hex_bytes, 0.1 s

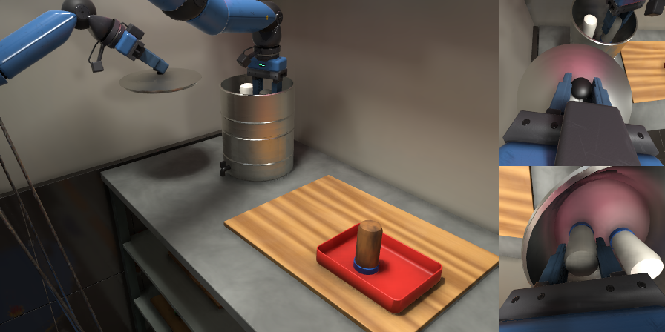R 39 406 1177, 0 100 1, -84 0 54, 45. L -235 291 1152, 70 64 32, 41 0 -91, 33. Base. Camera 614, -1 45 89, 100 2 0

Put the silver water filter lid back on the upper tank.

7FF8008078017FCA72A08800800800800800800FD0800800800
